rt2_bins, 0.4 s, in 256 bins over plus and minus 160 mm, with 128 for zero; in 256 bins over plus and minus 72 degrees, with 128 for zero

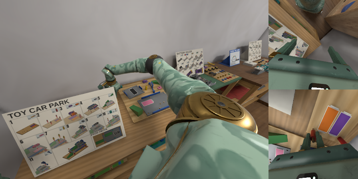R 571 -393 72, 0 -1 -100, 99 13 -1, 19. L 387 138 263, -1 -1 -100, -1 100 -1, 110. Base. Head -54 39. Camera 142 -70 544, 46 -63 -62, -81 -59 0

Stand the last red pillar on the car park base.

0 128 131 121 128 128 128 255 128 128 128 128 128 128 0 128 128 128 128 128
